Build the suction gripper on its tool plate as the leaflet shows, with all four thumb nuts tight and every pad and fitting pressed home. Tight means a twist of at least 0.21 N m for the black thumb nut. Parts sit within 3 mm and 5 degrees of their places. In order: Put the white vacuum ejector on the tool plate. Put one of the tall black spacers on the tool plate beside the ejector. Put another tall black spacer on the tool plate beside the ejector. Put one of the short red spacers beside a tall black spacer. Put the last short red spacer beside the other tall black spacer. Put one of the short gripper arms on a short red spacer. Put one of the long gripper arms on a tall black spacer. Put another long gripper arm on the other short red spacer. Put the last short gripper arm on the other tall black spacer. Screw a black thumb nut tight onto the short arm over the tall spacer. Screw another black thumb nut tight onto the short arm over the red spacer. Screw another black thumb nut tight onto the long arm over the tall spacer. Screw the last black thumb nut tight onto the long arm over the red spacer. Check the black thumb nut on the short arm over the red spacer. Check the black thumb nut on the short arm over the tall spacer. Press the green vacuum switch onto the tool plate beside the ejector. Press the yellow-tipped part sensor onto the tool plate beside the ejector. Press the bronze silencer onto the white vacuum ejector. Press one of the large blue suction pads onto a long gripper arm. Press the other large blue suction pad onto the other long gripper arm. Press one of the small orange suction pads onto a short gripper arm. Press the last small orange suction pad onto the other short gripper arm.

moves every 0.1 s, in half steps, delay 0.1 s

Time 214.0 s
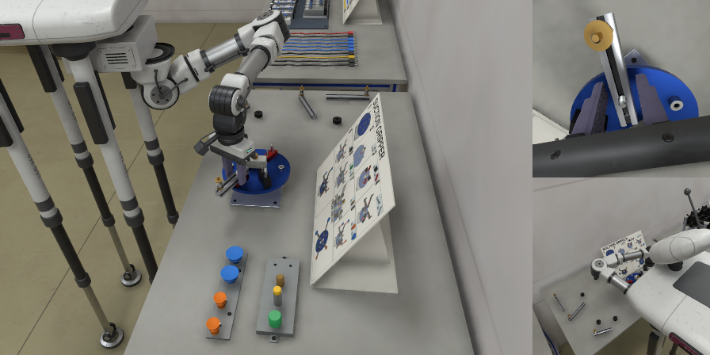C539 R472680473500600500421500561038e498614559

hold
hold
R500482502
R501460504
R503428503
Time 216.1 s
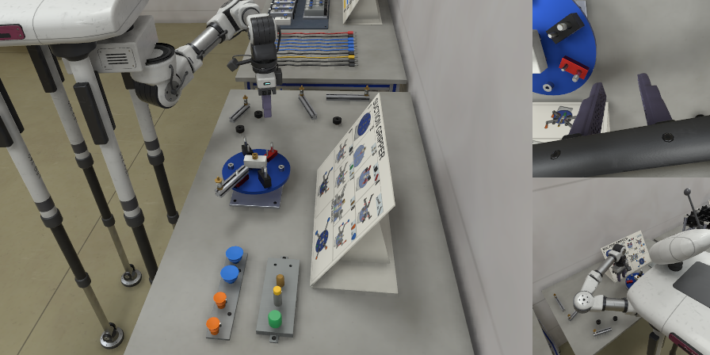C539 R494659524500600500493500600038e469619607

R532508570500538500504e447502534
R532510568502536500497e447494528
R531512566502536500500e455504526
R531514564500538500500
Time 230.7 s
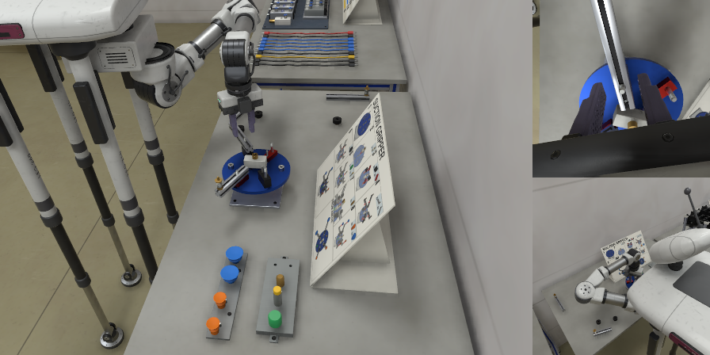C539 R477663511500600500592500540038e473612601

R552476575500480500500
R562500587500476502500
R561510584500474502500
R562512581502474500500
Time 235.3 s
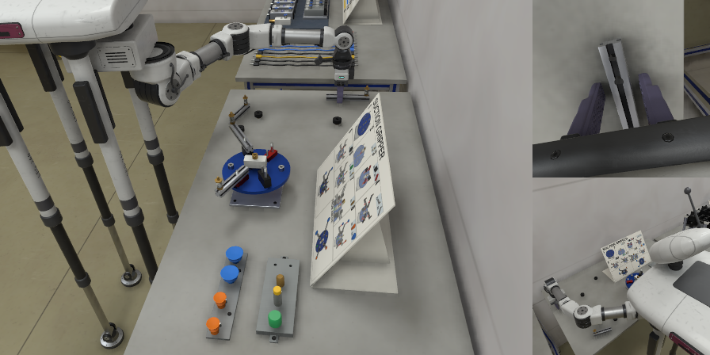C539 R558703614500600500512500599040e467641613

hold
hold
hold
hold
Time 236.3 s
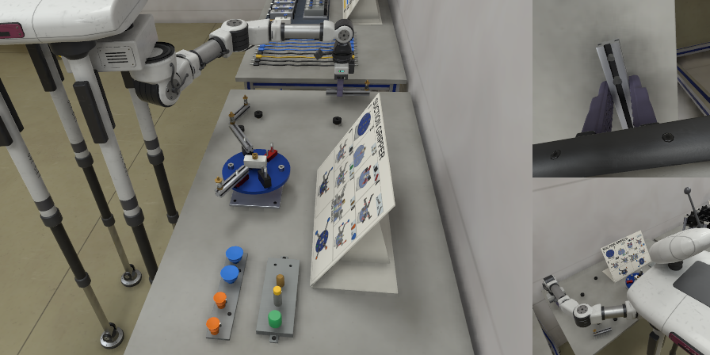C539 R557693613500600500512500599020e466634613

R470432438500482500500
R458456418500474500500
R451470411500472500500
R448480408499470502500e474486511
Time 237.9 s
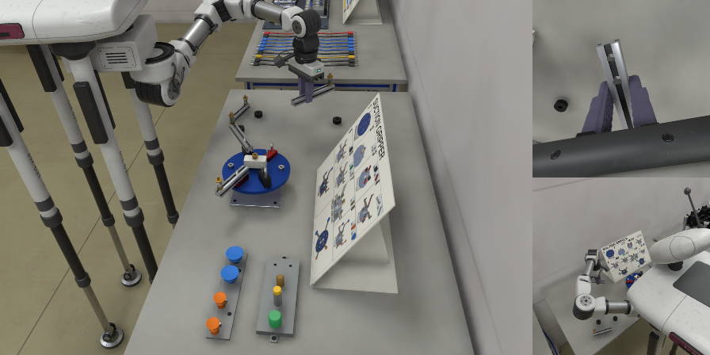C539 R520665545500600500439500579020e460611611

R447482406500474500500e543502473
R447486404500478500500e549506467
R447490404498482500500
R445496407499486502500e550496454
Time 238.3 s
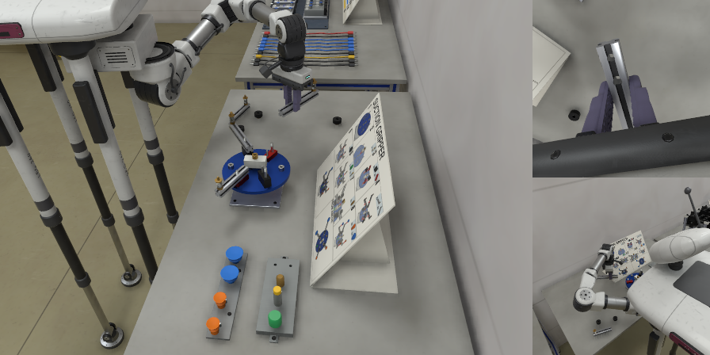C539 R510662528501600500427500569020e466611606

R447502412500488500500e554508453
R458520432500492500500
R474536455500494500500
R488540478
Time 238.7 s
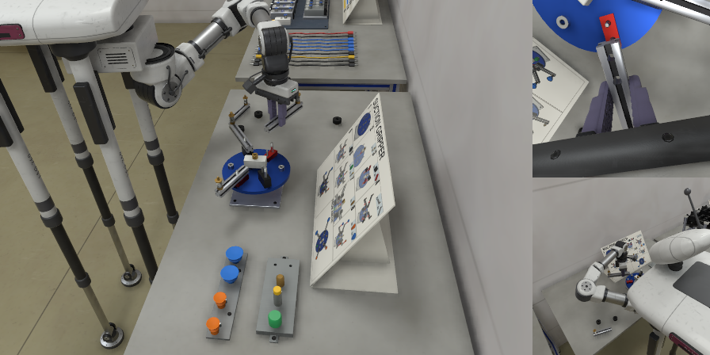C539 R500663510500600500422500562020e476611597

R494534493
R500524500
R500516500
R502510500
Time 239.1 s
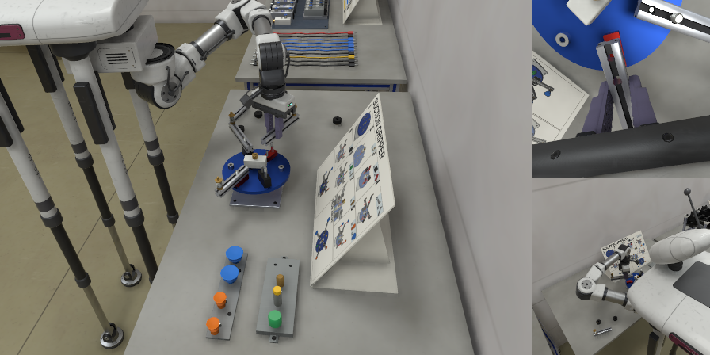C539 R498670507500600500421500561020e478613596

R502508500
hold
R500504500
hold
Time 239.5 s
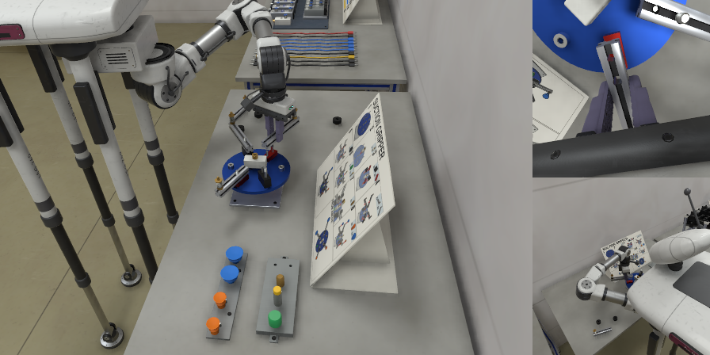C539 R498672507500600500421500561020e479613595

hold
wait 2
R498500499
hold
R498502499
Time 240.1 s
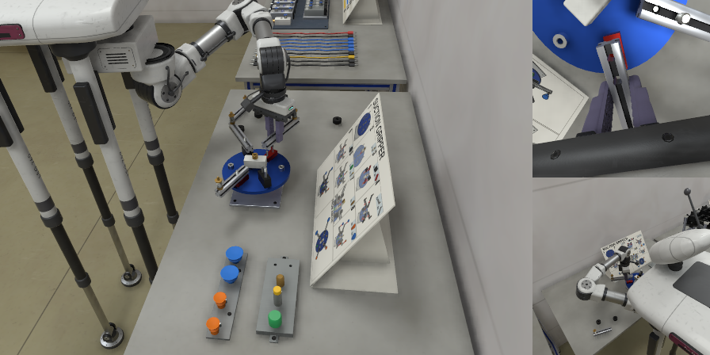C539 R498672507500600500421500561020e479613595

hold
R500502498
R500502498
R500504500
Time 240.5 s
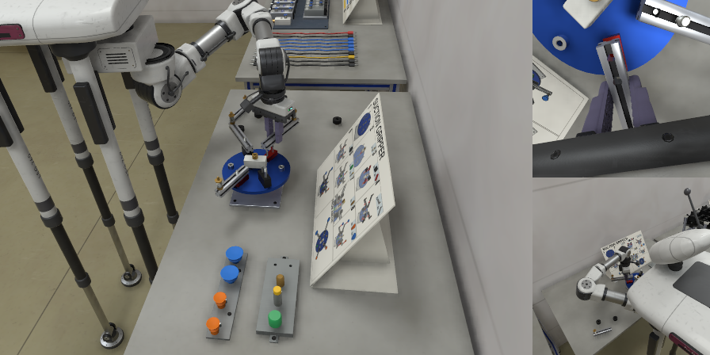C539 R498673507500600500421500561020e479614595

R500504500
R500506500
R500506500
R500506500
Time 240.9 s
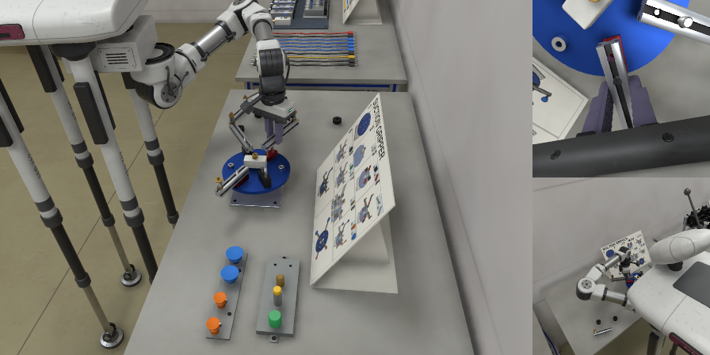C539 R498674507500600500421500561020e479614595

R500504500
hold
hold
hold
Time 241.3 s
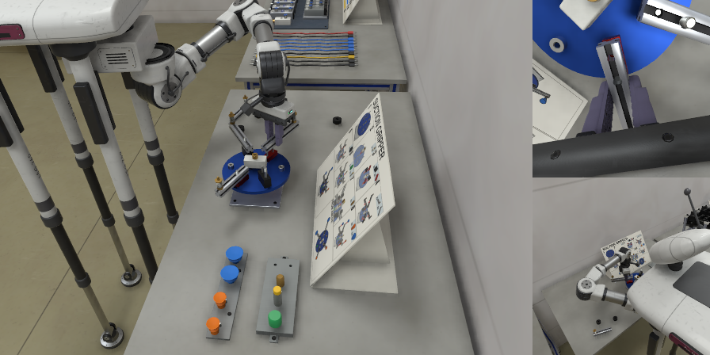C539 R498675507500600500421500561020e479614595

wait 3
R500500500
R500502500
hold
R500504500
R500504500
R500506500
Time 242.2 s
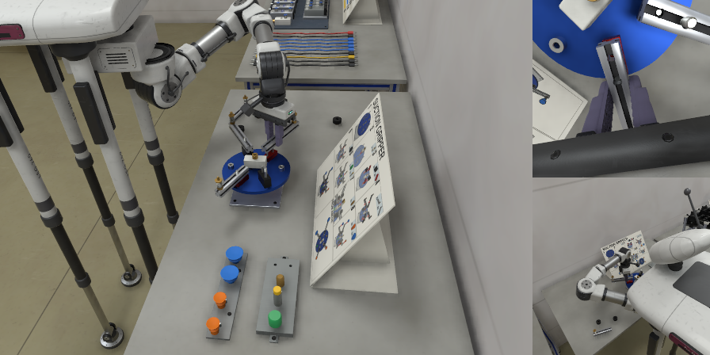C539 R498675507500600500421500561020e479615595

R500506500
R500508500
R500508502
R499508502
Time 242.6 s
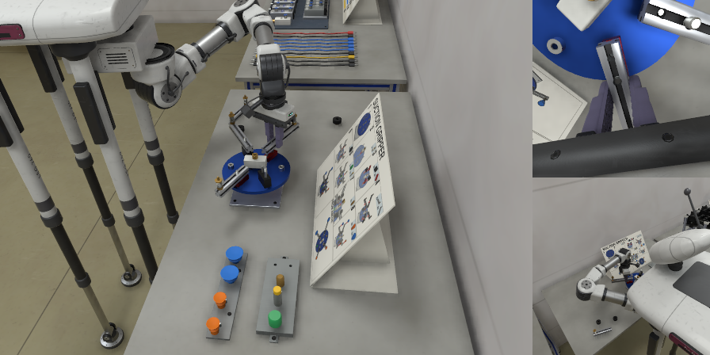C539 R498677507500600500421500561020e480615595

R499508502e503512503
R499508502
R499506502
R498504500
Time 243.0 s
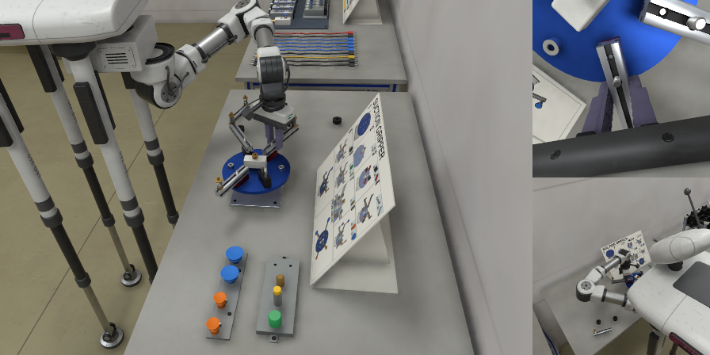C539 R498679507500600500421500561020e480617596

R498504500
hold
R500504500
hold
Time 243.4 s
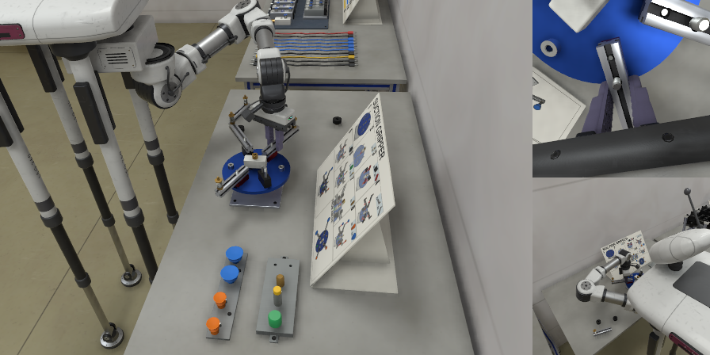C539 R498680507500600500421500561020e480617596

hold
R500502500500500500518
hold
hold
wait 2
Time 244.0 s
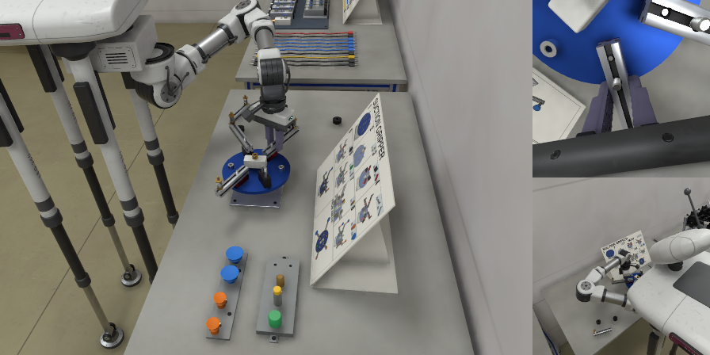C539 R498680507500600500421500561025e480618596

hold
hold
hold
R500480498
R500456498
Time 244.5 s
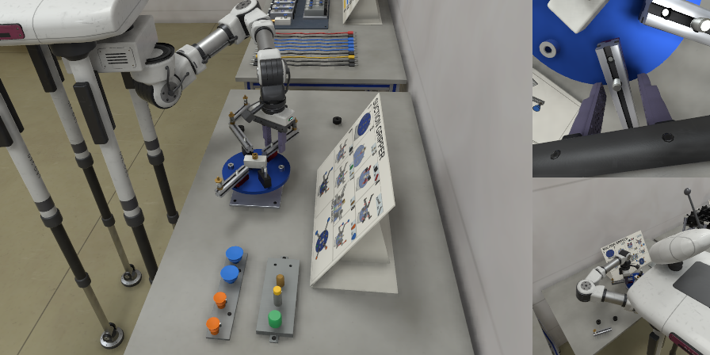C539 R498679507500600500421500561038e480617596

R499428502
R499414513500500500504
R491428537500498500500
R479454565500496500500
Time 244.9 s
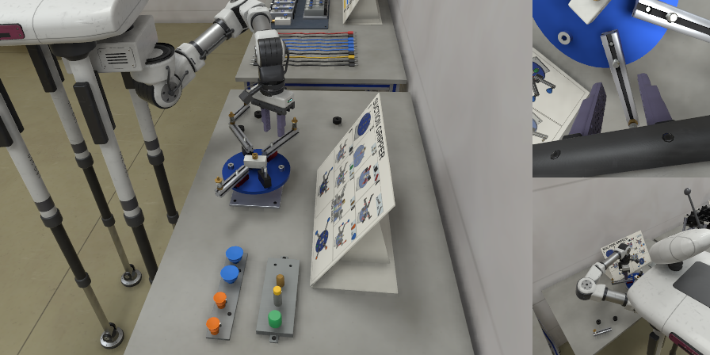C539 R498665509500600500421500561038e478612596

R468484587500494502500e430518572
R463502596500492502497
R463508596500492500500
R467506595500492500500
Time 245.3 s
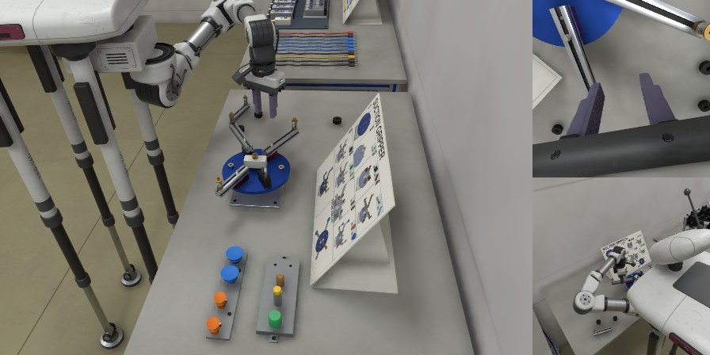C539 R490662529500600499417501556040e459615613

R465508596500494502500e404540562
R463510598502494501500e388526553
R463512598502494500500e373510543
R465512596502492500500e370512531
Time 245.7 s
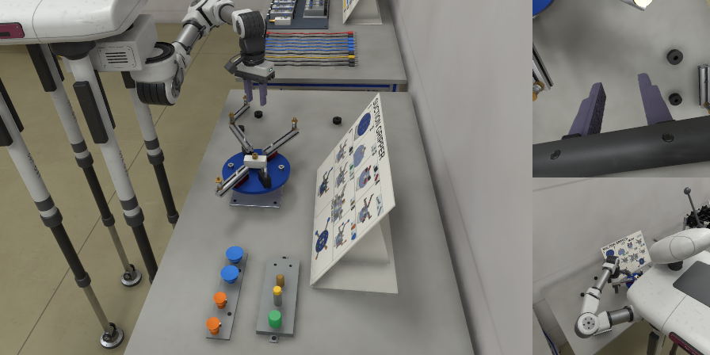C539 R484664546500600500415501553039e442621622

R467510595500492502500e369504519
R467512595500494502504
R464518594500496500500e374510499
R459530589500496500500e376512490
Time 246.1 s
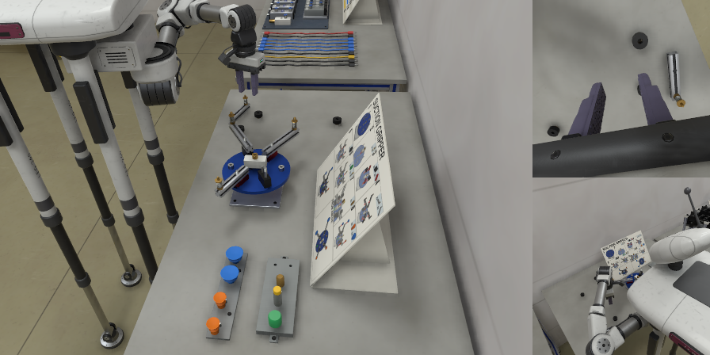C539 R477666566500600499413501549039e415623627

R459540581
R459550574502498500497
R460558568
R460560562e435596488
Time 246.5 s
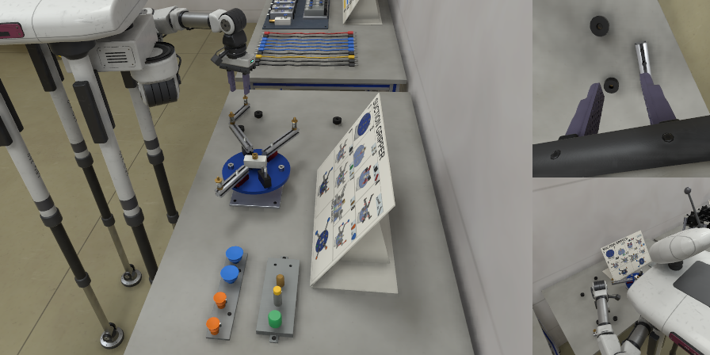C539 R468675583501600499412501547043e392630625

R473562538e469624493
R489564513e497624495
R499556502
R502534501e503538497
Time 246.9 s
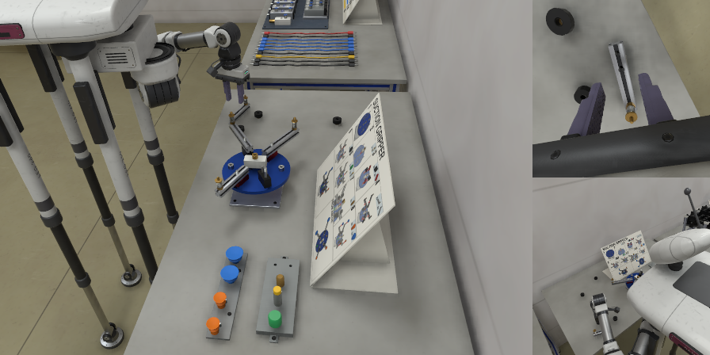C539 R464689589500600499412501547040e383655623

R500518502
hold
hold
R500500500
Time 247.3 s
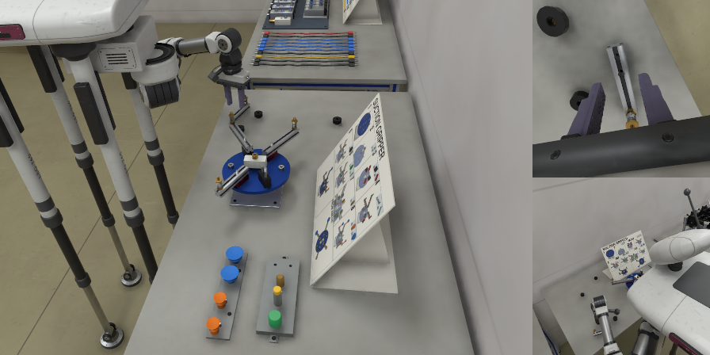C539 R464691590500600500412500547040e383657623

R500502500
R502510501e503516497
R502518501e505534497
R503530503e508554492
R501538504e507570486
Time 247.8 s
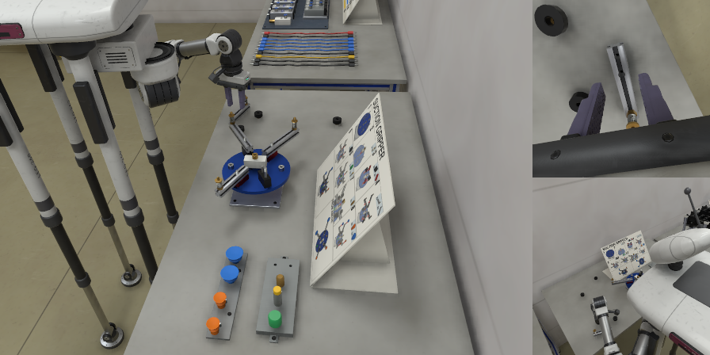C539 R464693590501600500412501547040e383660622

R501536504e507572480
R499532502500502500500e504568476
R499524502e505552480
R500516502e505536486
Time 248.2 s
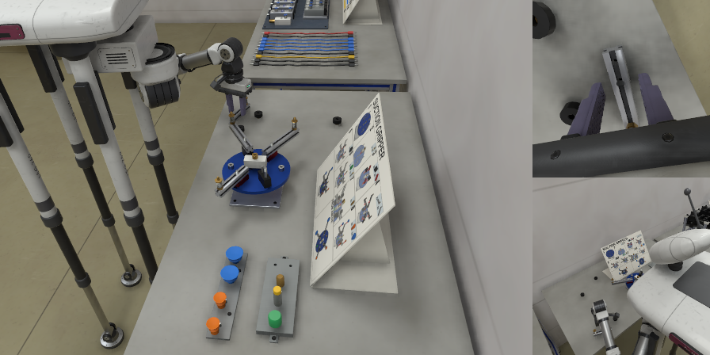C539 R464701591500600499412501548040e385677618

R500508500
hold
hold
R500500500500500500461
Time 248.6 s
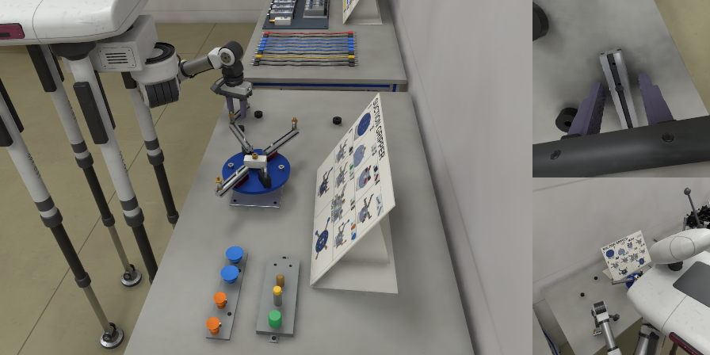C539 R464703591500600500412500548040e385679617

hold
hold
hold
hold
hold
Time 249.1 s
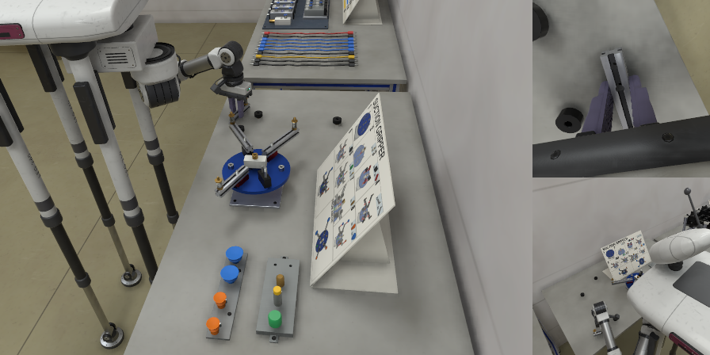C539 R464703591500600500412500548020e385679617

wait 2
R500478502e503472514
R502454501e505434528
R510424499e510384541
R516408492500504500500e514350540
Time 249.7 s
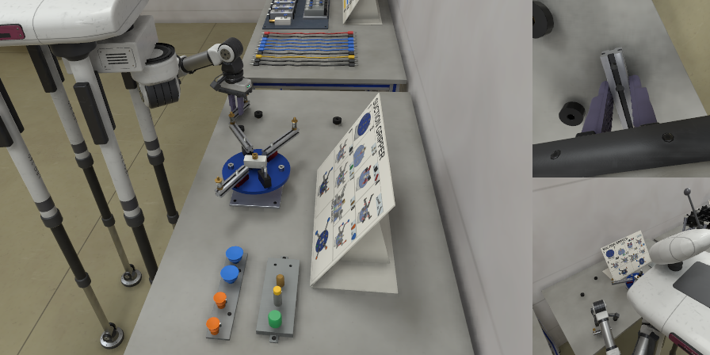C539 R465697591500600500412500548020e386667622

R529404478500512500500e529332532
R541410467500518500500e542332520
R551418458500520500500e556344508
R554426453498522500500e568388501
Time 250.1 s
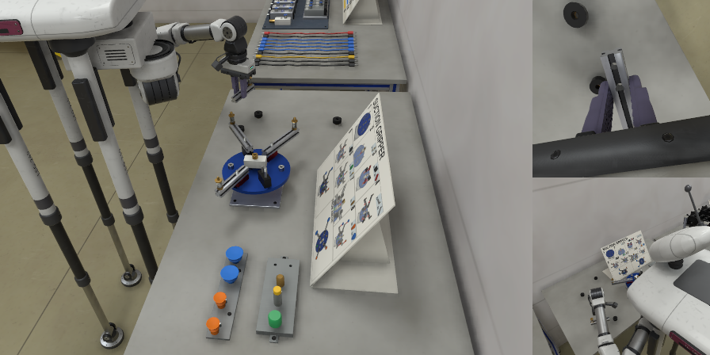C539 R470679587500600500416500554020e391640626

R557428450498524499500
R558424452498526499500
R551432458500522500500
R544444464500518500500
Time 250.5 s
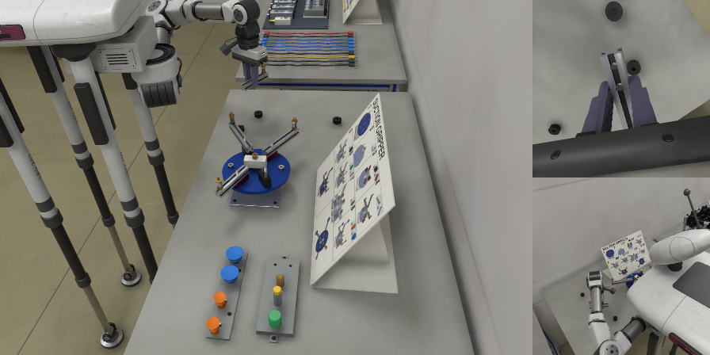C539 R483662576500600499428500569020e411620626

R534458473500514500500
R524474480500510500500
R512488489
hold
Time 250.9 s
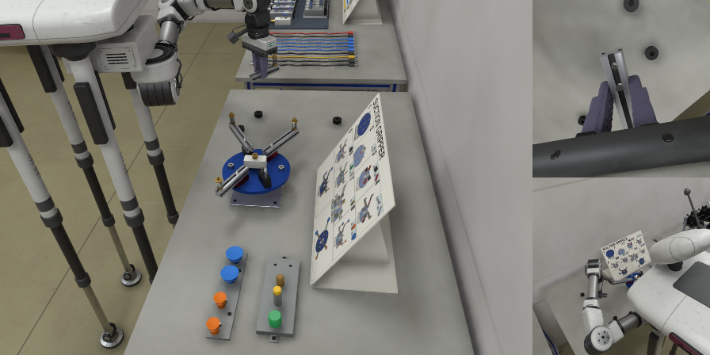C539 R489655571499600500434500575020e419616625

hold
hold
R501500487500508500500
R501500471500516500500
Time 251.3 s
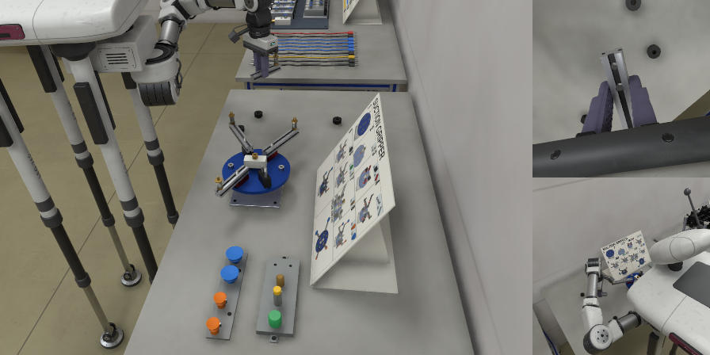C539 R489654570500600500434500575020e420615625

R502500450500526500500
R503500437500534498500
R505502431500538498500
R504502429500538500500
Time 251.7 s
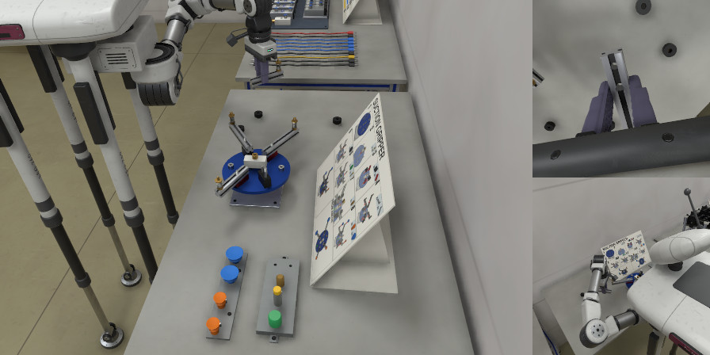C539 R490655560500600500451500587020e427615624

R502502427500538500500
R500500428500538500500
R503500431498538500500
R505500433498536500500
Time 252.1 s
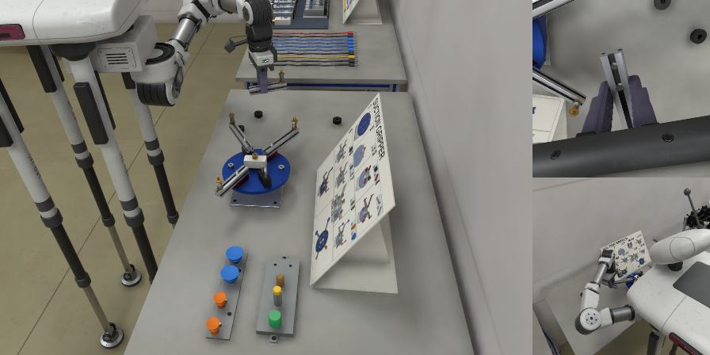C539 R490655543500600500480500598020e444612619

R505500431500536500500e573498469
R503500429500538500500
R501500432500538500500
R501502432500538500500
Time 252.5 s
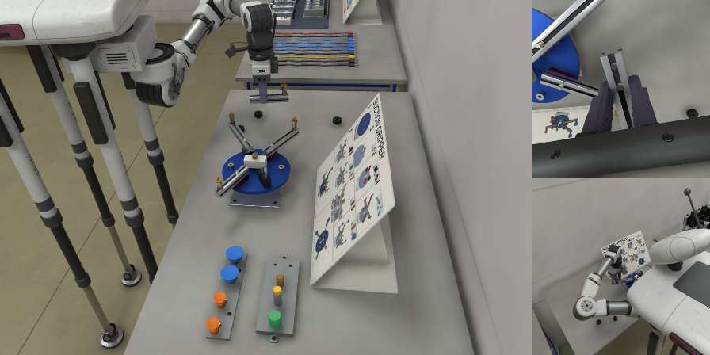C539 R491655530499600500503500600020e455612614

R501502432500538498500
R505502431498538499500
R505500431498536500500
R503496431500536500500
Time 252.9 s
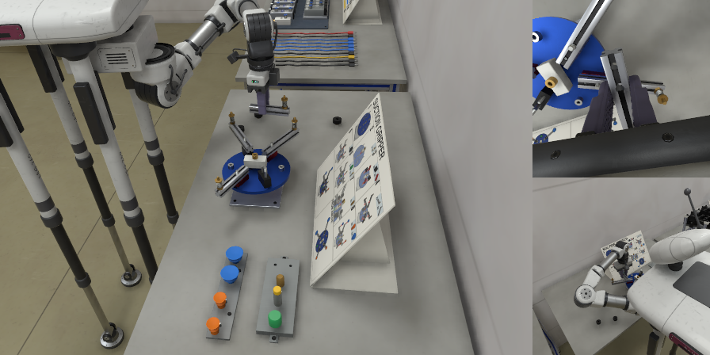C539 R491656516500600500530500595020e468611604

R501496432500538500500
R499498432500538500500
R500502434500538500500
R502502434498538499500
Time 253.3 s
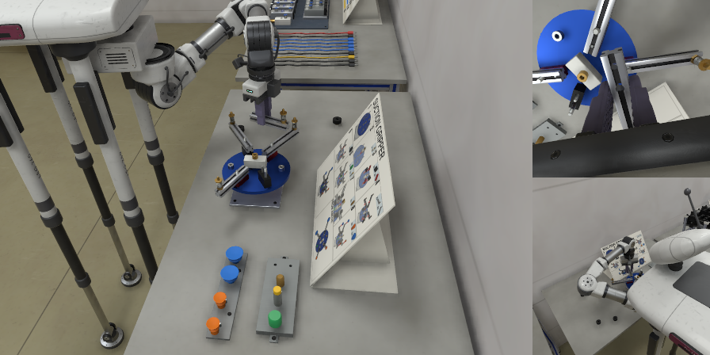C539 R491655500499600501557500582020e482609589

R504500433498538500500
R504498433500536500500
R503498431500536500500e542508431
R501496430500538498500
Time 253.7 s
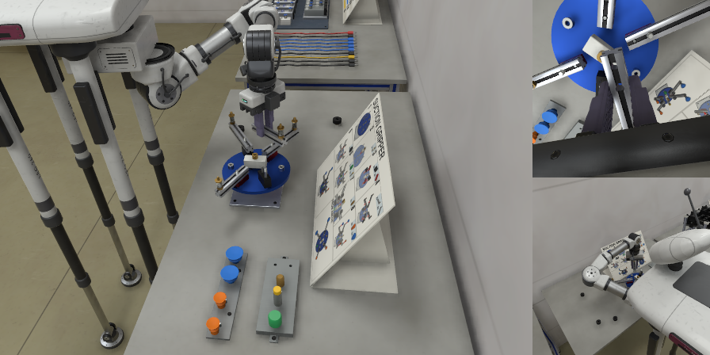C539 R492655488499600501575500566020e489610579

R501498430498538499500
R502502434498536500500
R501522448500528500500
R502540467500520500500
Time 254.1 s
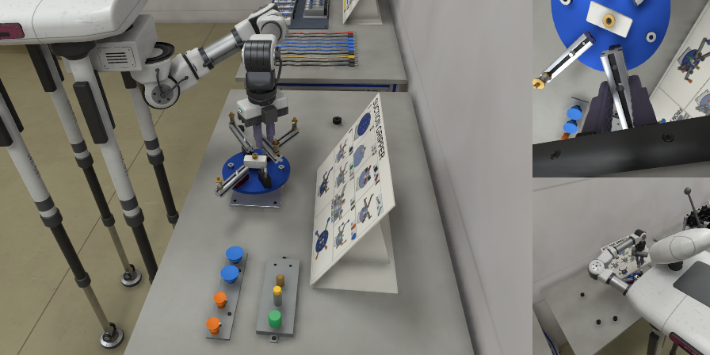C539 R492657473499600501590500543020e497612562

R500544484
R500534492
R500524498
R500518502
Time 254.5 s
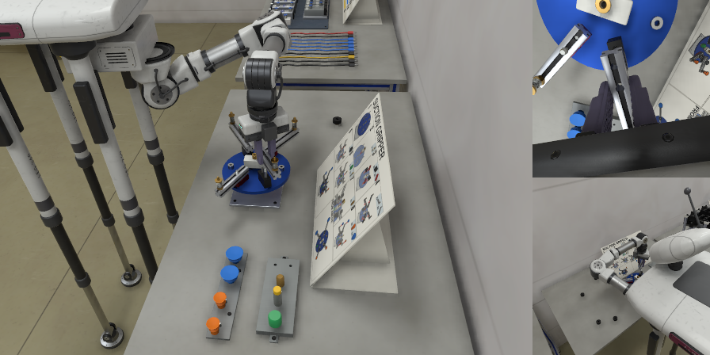C539 R492664471499600500592501539020e498615560

R500514502
R500510500
R500506500
R500504502
